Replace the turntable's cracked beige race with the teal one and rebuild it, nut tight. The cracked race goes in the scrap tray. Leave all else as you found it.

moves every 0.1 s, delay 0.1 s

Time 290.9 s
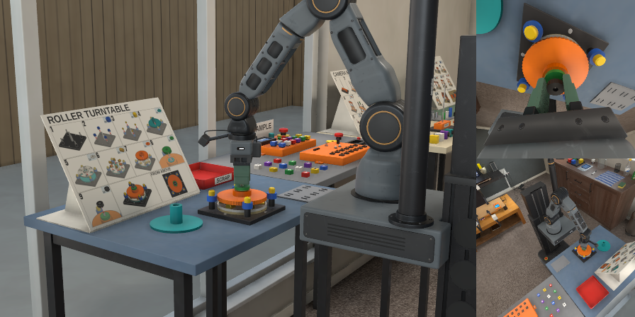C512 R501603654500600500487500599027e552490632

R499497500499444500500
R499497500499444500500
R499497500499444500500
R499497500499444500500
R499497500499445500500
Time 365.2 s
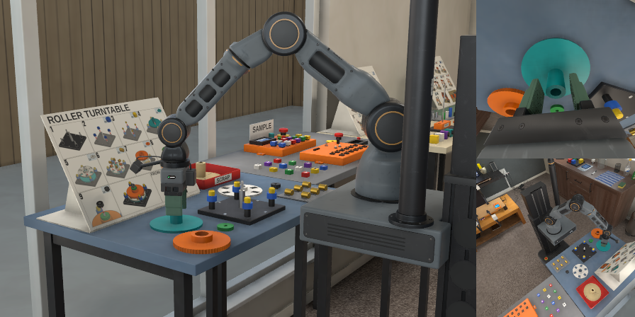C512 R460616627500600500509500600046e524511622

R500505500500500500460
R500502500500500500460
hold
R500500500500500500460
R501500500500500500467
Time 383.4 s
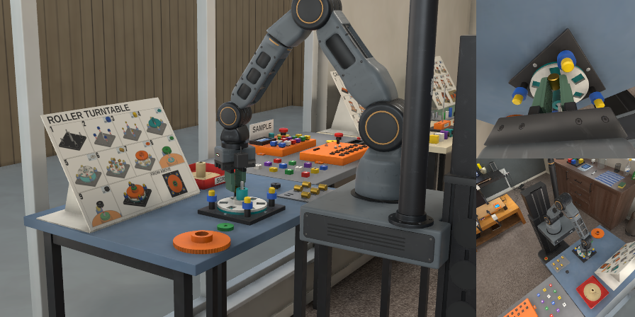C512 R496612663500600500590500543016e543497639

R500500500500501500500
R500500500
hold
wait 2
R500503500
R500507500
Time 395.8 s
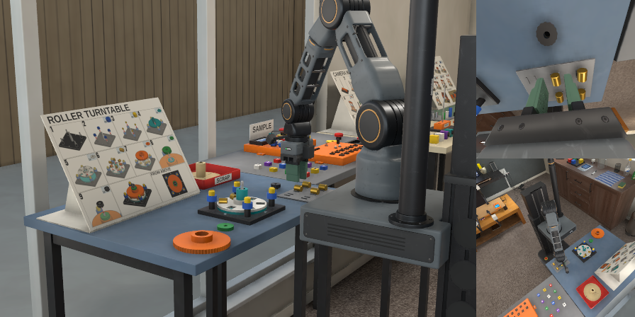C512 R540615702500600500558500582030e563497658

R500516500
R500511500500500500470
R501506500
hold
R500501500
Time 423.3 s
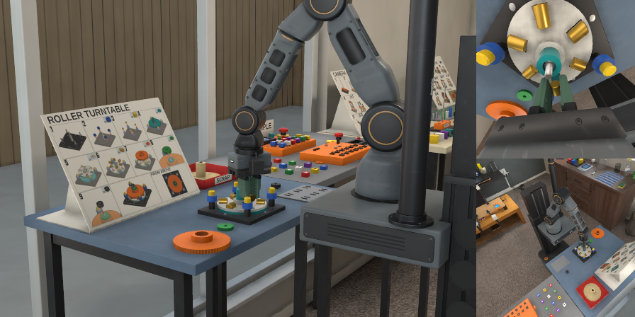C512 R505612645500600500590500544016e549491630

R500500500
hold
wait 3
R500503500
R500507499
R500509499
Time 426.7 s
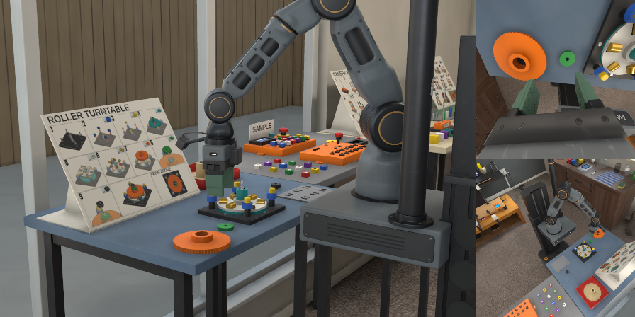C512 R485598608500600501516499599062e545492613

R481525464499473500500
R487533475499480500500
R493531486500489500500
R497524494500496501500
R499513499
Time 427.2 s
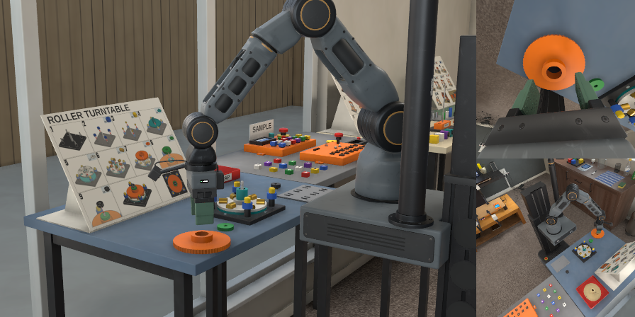C512 R478611594501600501479499598062e534501606

hold
hold
hold
hold
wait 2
R501508500
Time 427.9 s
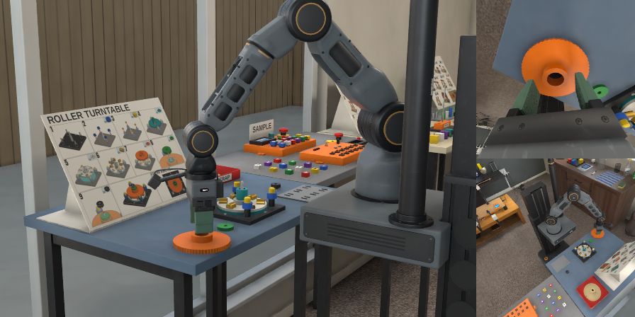C512 R478613594500600500479500598062e533502606

R501515500
R501516500
R500511500500500500460
R500506500500500500460
R500502500500500500460
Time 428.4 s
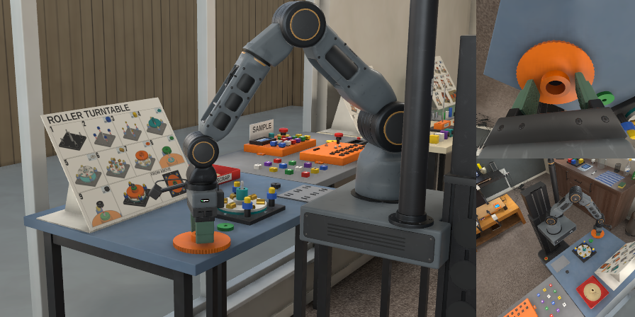C512 R478620594500600500479500598062e530505605

R500501500
R500500500500500500460
R500500500500500500460
R500500500500500500490
R500500500500500500490
R500500500500500500490
hold
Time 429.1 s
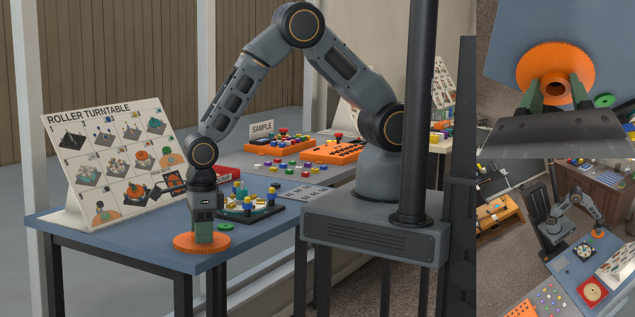C512 R478620594500600500479500598046e530505605

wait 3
R500492500
R500482500
R500467501
R501456504500501500500
R504456513500504500500
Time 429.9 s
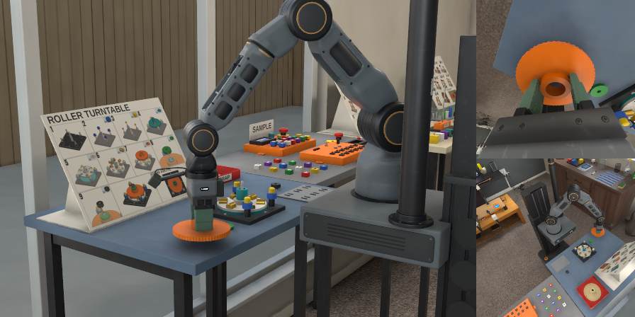C512 R478607594500600500480500598046e537499607

R508463523500507500500
R513476535500510499500
R516486543500513500500
R518495548500514500500
R518498550500515500500
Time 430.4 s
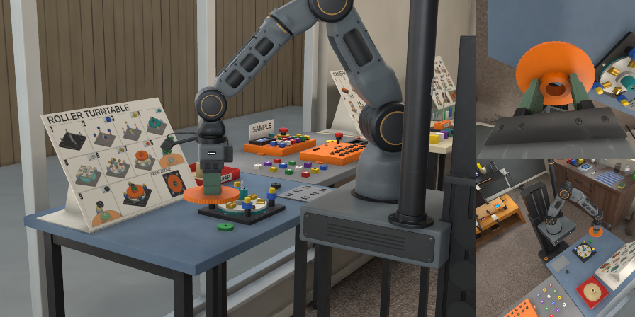C512 R485596613500600500498500600046e548490616

R518500550500515500500
R518500550501515500500
R519500550501515499500
R518500549500515500500
R518501549500514500500
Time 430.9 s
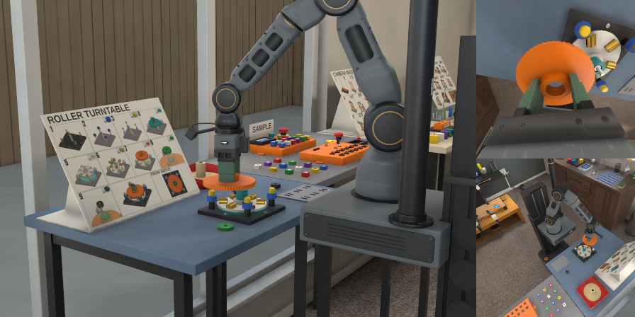C512 R495596639500600499526501597046e554488625

R516501546501513500500
R512503535501510500500
R508505522501507500500
R504504510
R501502503
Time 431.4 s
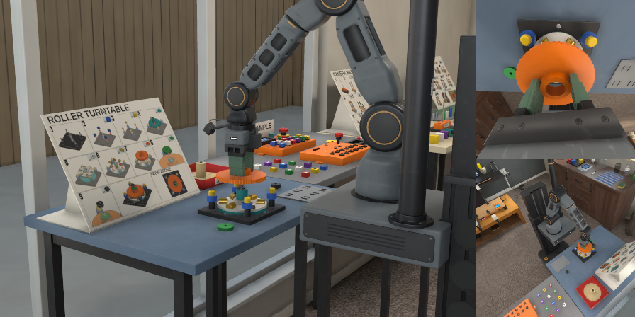C512 R501597654500600500541500591046e555488630

hold
R500500500
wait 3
R500501500
R500503500
R501508500
R501513500
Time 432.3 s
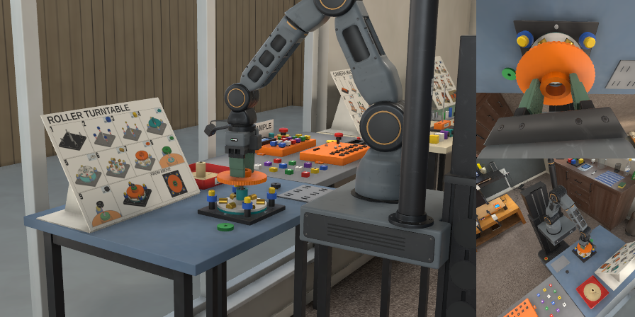C512 R501599654500600500541500591046e554489631

R500517500
R500519500
R500519500
R500517500
R500512500
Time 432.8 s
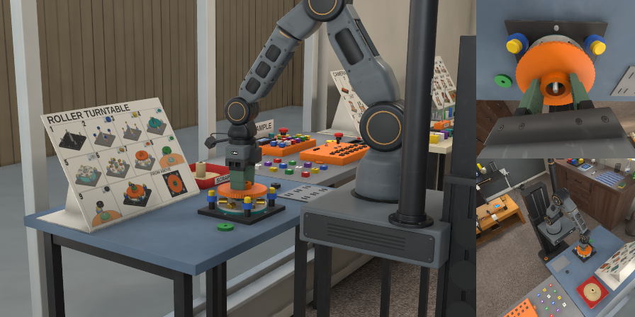C512 R501608654500600500541500591046e548493633

R500507500
R501503500
R500501500
hold
hold
R500501500500501500516
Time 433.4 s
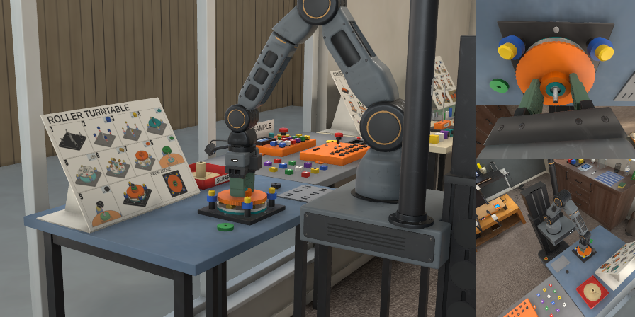C512 R501611654500600500541500591046e547493634

R500500500
hold
hold
hold
R500498500
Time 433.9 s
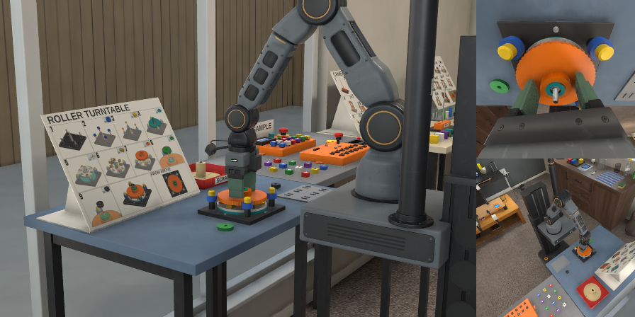C512 R501611654500600500541500591062e547493634

R500492500
R500484499500499500500
R498476495500498500500
R496472488500496500492
R492478475500492500500
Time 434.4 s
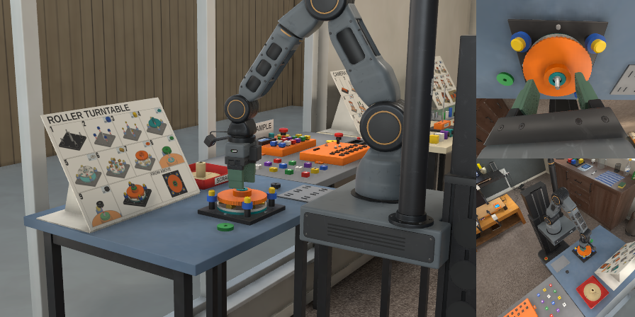C512 R500602652500600500539500592062e553490630

R489487463499488500500
R486495455499485500500
R485501452500484500500
R486512454500485500500
R488523459499487500500
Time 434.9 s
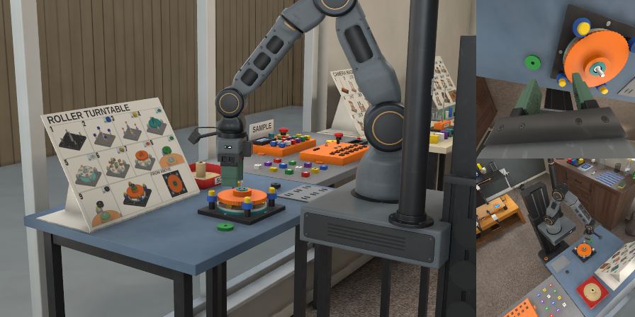C512 R493600630500600501514499599054e551489622

R491534470499490500500
R494540481499494500500
R498535491500497500500
R500525497
R500512499
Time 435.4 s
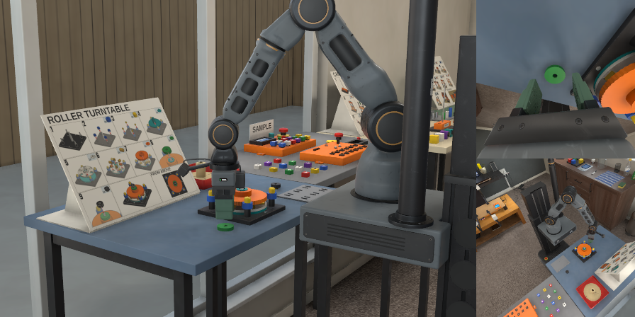C512 R490617620500600500504500600054e538497619

hold
R500500500
hold
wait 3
R501506500
R501511500
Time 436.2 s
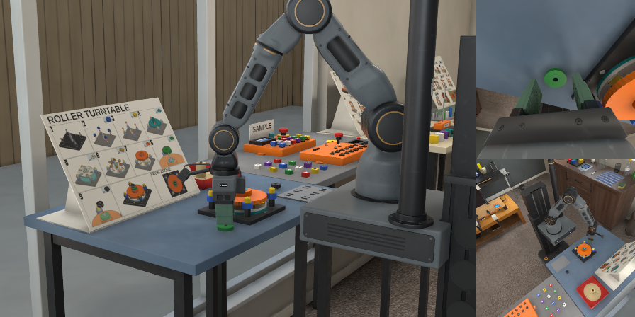C512 R490618620500600500504500600054e536498619

R501512500
R500508500499500500460
R500505500499500500460
R500503500500500500460
hold
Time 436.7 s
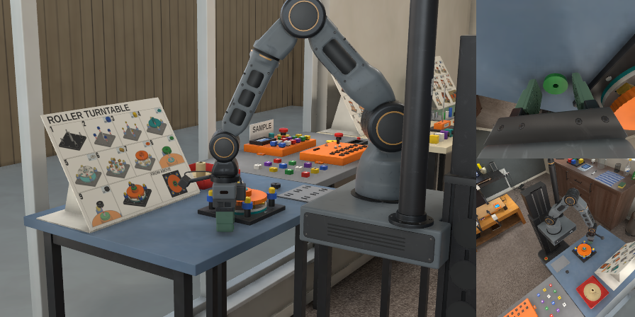C512 R490622620500600499504501600051e533500619

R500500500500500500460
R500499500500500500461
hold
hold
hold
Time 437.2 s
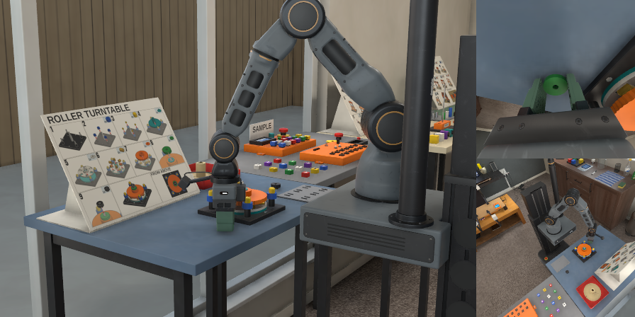C512 R490622620500600500504500600038e534500619

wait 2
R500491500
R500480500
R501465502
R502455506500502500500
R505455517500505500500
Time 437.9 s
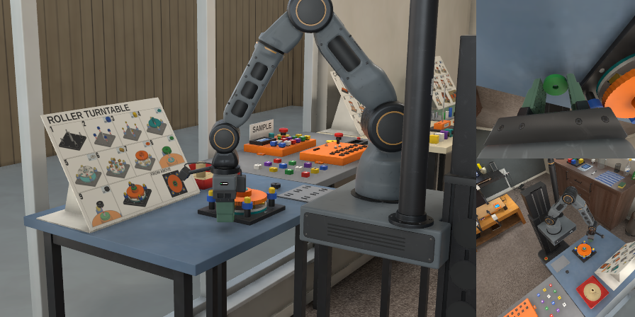C512 R491612621500600500504500600039e543493619

R508464529500509500500
R511478541500513499500
R514490549500516499500
R515498553500517499500
R515501551501517500500
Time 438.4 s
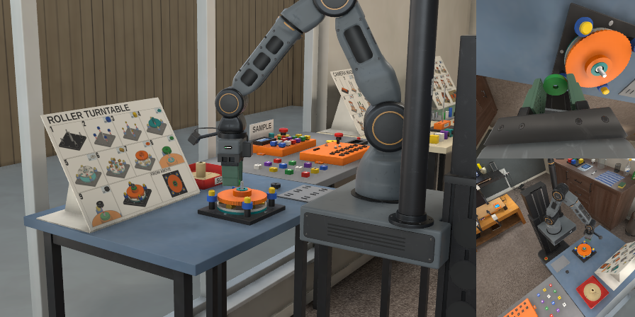C512 R496598639500600499525501597038e554488626

R511504539501513500500
R507506525501508500500
R503505513501504500500
hold
hold
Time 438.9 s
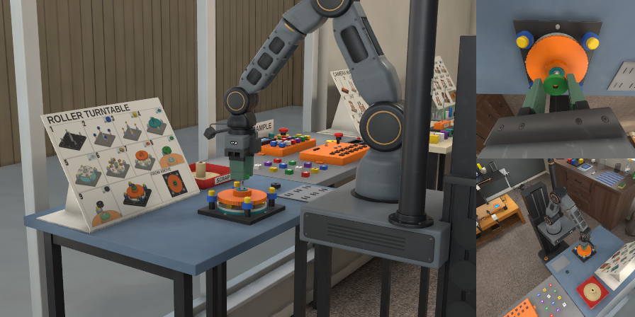C512 R501600654500600500541500591038e554489631

hold
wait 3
R500502500
R501504500
R501507500
R500509500
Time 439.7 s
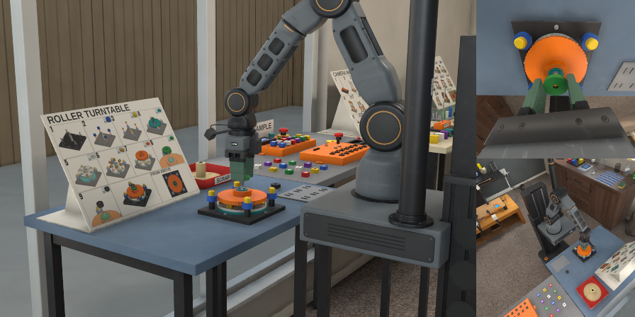C512 R501601654500600500541500591038e553490631

R500510500
R500510500
R500510500
R500508500
R500504500
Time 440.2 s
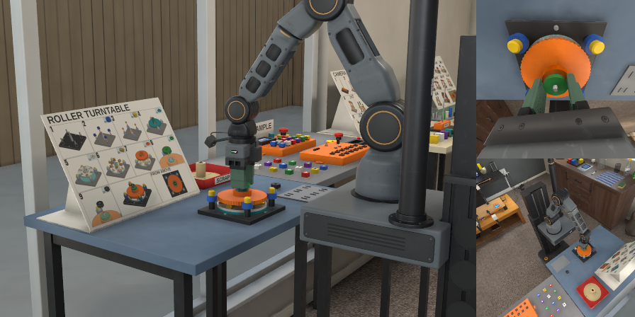C512 R501607654500600500541500591038e549492633

hold
hold
R500500500500500500516
hold
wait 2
R500499500
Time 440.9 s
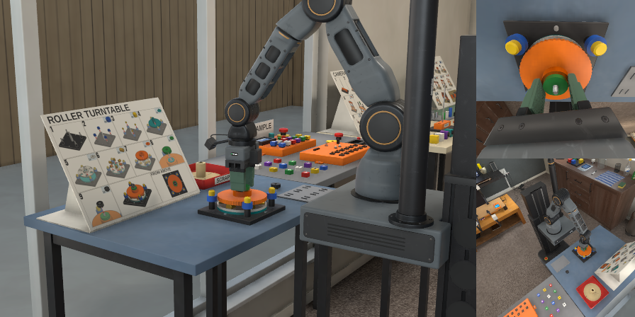C512 R501607654500600500541500591051e549492633

R500498500
R500492500
R500485502
R504481510500503500500
R508482519500506500488
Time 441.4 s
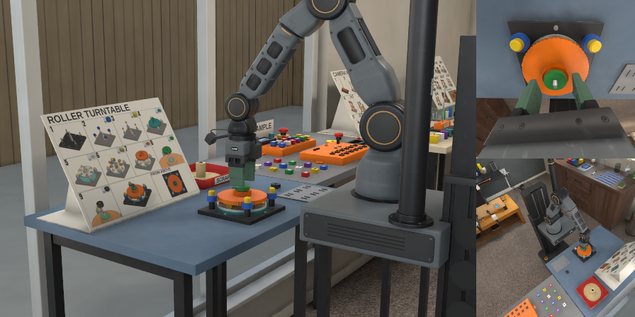C512 R501602656500600500542500591054e553490632

R514487532500510500500
R518494543500513499500
R520498548500514499500
R520500549500514500500
R521500548500514500500
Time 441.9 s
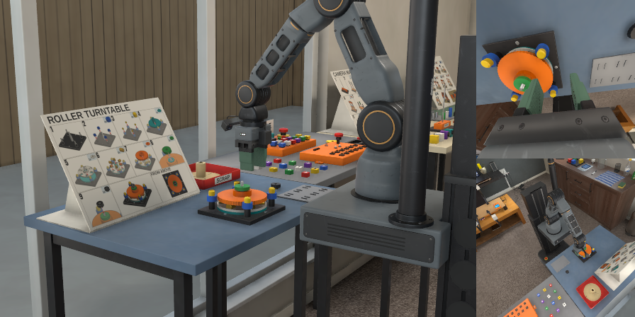C512 R510598677500600499561501579042e558490639

R521501549501514500500
R520501549501515500500
R520503548500515499500
R519509546500514499500
R518518543501512500500
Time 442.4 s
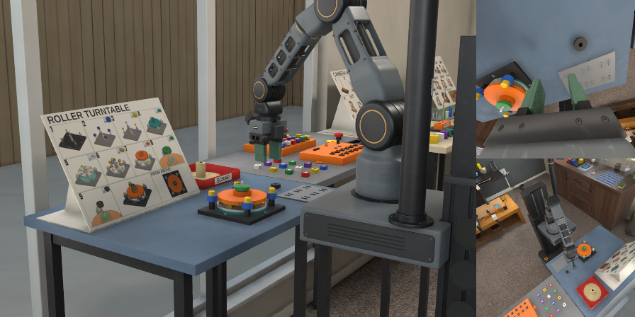C512 R521600702500600499579501561042e559494652

R514529533501509500500
R510537522501506500500
R505534512501504499500
R502524505
R500512501
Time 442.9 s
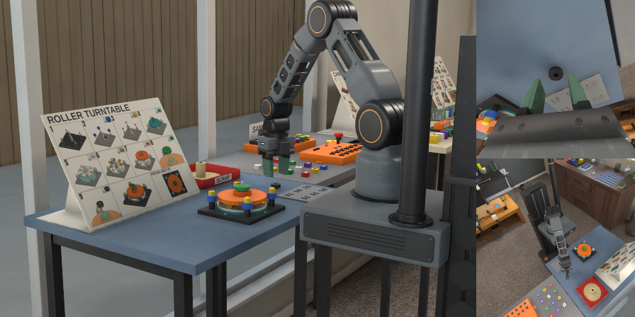C512 R526614713500600500585500552042e556503664

R500505499
hold
hold
hold
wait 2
R500507500
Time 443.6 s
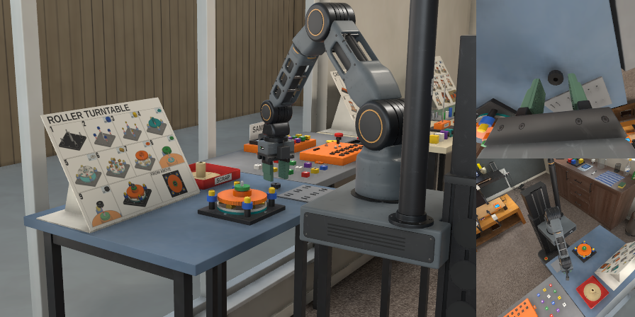C512 R526616712500600500585500552042e556504664

R500514500
R500515500
R500511499500500501460
R500506499500500501460
R501503500500500500460
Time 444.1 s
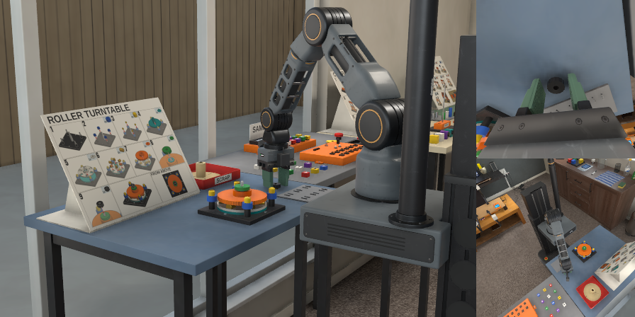C512 R526622712500600500585500552042e554507667

hold
R500500500
R500500500500500500466
hold
R500500500
